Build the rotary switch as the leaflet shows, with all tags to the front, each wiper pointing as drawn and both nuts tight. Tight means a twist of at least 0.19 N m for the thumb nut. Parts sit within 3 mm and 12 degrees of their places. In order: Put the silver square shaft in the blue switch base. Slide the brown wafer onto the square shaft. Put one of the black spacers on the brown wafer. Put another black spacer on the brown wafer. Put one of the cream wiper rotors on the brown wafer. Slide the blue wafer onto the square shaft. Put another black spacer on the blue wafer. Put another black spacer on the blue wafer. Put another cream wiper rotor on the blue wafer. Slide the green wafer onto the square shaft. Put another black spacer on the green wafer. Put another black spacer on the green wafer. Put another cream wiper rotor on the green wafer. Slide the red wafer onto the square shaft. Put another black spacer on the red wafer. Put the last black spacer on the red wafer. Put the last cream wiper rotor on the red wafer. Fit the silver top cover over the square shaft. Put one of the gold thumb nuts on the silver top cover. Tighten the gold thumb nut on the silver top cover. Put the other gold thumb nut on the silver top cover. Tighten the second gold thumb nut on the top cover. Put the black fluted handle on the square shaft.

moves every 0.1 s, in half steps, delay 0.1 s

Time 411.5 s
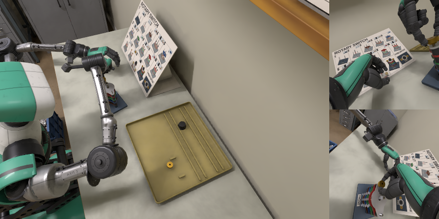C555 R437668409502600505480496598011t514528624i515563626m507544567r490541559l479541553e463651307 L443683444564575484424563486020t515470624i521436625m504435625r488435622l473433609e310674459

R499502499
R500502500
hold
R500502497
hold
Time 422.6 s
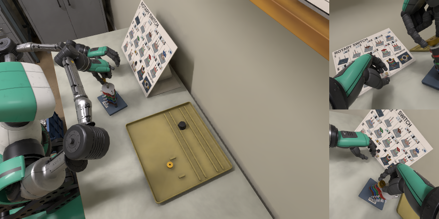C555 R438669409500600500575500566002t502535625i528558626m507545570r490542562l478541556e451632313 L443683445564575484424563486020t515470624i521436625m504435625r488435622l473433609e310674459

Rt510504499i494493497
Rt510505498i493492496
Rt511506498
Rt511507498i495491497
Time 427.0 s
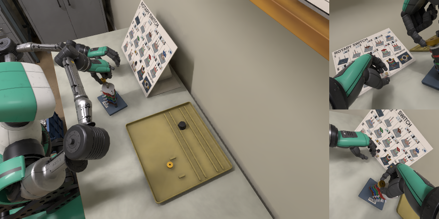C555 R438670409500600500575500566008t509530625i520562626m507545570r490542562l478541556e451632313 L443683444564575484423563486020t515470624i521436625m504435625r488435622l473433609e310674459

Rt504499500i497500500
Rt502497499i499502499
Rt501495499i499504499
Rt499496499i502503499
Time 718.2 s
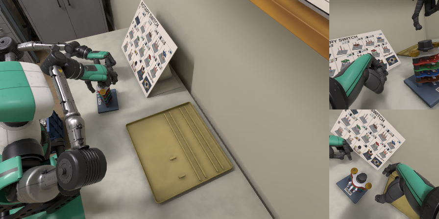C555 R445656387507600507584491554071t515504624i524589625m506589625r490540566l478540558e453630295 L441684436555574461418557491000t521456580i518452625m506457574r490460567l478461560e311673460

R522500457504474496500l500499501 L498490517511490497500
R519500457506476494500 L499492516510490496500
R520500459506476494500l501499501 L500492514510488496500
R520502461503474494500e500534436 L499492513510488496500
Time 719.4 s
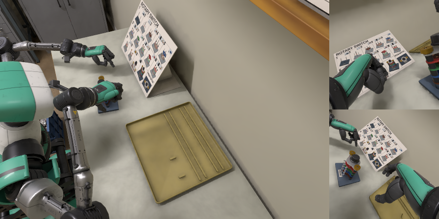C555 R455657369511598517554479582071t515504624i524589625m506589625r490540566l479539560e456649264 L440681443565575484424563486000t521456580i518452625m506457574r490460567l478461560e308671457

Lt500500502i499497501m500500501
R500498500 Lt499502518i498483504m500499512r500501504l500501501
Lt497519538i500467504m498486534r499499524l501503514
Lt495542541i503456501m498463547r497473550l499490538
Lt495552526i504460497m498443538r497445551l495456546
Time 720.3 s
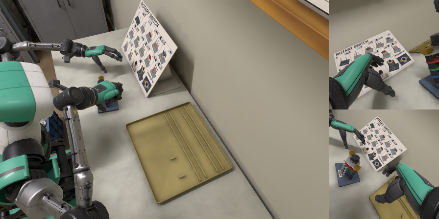C555 R455657369511598517554479582071t515504624i524589625m506589625r490540566l479539560e456649265 L440681443565575484424563486096t515511623i521395624m504398625r488400623l472400604e308671457

Ll500497499
Lm500499500l500497499
Ll500497498
Ll500498499
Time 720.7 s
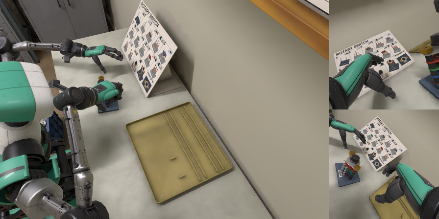C555 R455657369511598517554479582071t515504624i524589625m506589625r490540566l479539560e456649265 L440681443565575484424563486096t515512623i521394624m504394625r487393622l472397603e308671457

hold
hold
hold
hold
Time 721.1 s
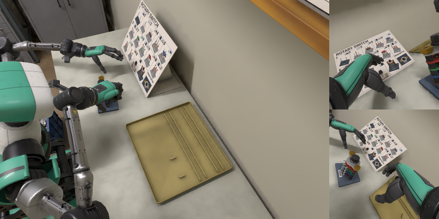C555 R455657369511598517554479582071t515504624i524589625m506589625r490540566l479539560e456649265 L440681443565575484424563486096t515512623i521394624m504394625r487393622l472395602e308671457

hold
hold
hold
hold
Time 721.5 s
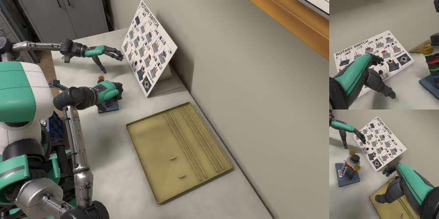C555 R455657369511598517554479582071t515504624i524589625m506589625r490540566l479539560e456649265 L440681443565575484424563486096t515512623i521394624m504394625r487393622l472396602e308671457

done
